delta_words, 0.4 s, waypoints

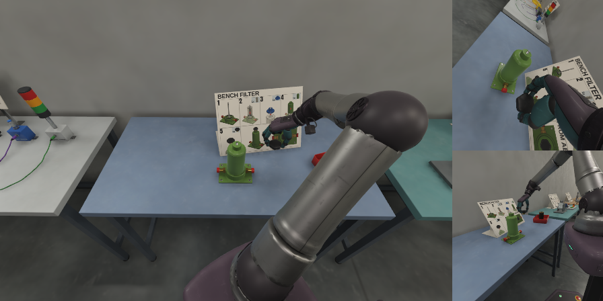R 199 565 564, 0 100 1, -95 0 30, 42, tips 15 18 124, 23 75 125, 6 75 125, -10 43 55, -22 42 51. Base. Camera 742, 0 73 68, 100 0 0

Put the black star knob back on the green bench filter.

R left 96 up 60 near 12 ccw 10 close 14t504538488i498481495m500481494r500500500l500500500 B500500500
